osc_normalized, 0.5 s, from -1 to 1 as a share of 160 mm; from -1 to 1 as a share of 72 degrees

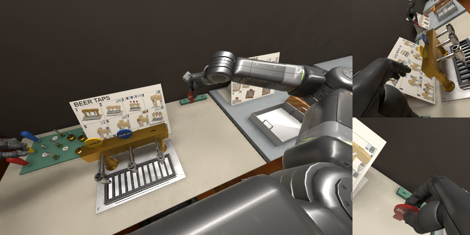R 472 -260 261, 7 1 -100, 100 -1 7, 0, tips 14 37 124, 23 52 126, 6 53 125, -10 43 56, -22 42 51. L 345 398 273, 12 -32 -94, -32 88 -34, 96, tips 15 12 123, 21 -106 124, 4 -106 125, -13 -107 122, -28 -104 102. Base. Head -20 49. Camera 75 -26 625, 60 -23 -77, -34 -94 1

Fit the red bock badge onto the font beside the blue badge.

[-0.329, 0.495, 0.123, 0.000, 0.000, 0.000, 1.00, 0.000, 0.000, 0.000, 0.000, 0.000, 0.000, 0.000, 0.000, 0.000, 0.000, 0.000, 0.000, 0.000, 0.000, 0.000, 0.000, 0.000, 0.000, 0.000, 0.000, 0.000, -1.00, 0.000, 0.000, 0.000, 0.000, 0.000, 0.000, 0.000, 0.000, 0.000, 0.000, 0.000, 0.000, 0.000, 0.000, 0.000, 0.000, 0.000, 0.000, 0.000, 0.000]
